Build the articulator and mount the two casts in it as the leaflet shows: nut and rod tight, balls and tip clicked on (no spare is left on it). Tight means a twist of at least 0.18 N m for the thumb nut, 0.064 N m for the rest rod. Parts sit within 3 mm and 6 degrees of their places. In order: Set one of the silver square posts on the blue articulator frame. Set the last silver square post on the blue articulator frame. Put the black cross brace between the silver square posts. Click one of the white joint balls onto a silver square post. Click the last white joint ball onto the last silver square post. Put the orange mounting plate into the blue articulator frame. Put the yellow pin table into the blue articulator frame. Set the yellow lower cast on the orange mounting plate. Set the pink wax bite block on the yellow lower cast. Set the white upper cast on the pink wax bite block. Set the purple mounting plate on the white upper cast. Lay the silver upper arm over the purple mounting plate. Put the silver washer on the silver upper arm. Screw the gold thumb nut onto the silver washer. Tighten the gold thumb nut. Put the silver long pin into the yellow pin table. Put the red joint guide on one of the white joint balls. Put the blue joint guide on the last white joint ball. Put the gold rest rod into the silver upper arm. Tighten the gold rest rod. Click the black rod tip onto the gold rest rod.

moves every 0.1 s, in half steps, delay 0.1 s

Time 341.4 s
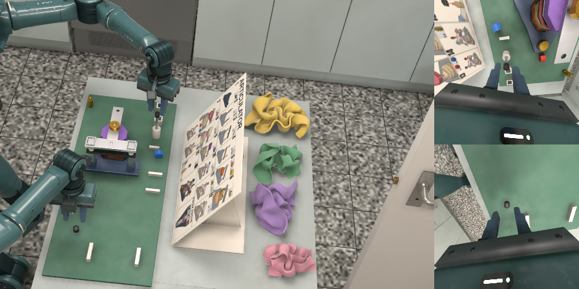C549 R450875502499600499600501496032e406819441 L494859588502600500408502538026e443812644

L502512501
L499512502
L499512502
L500510500
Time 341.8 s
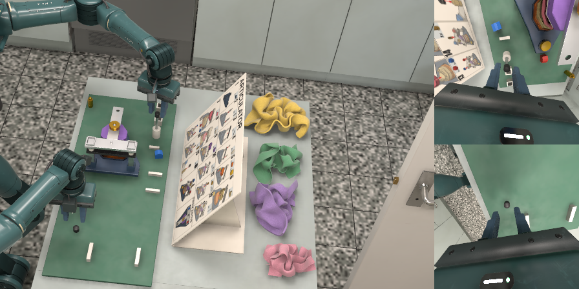C549 R450875502499600499600501496032e406819441 L494862588502600500408502538026e443813645

L500510500
L500508500
hold
hold
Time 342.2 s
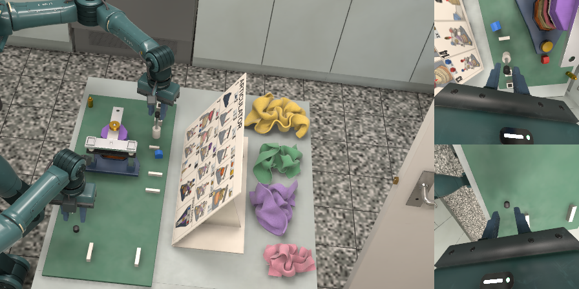C549 R450875502499600499600501496032e406819441 L494864588502600500408502538026e443813645

L500500500500500500474
hold
hold
hold
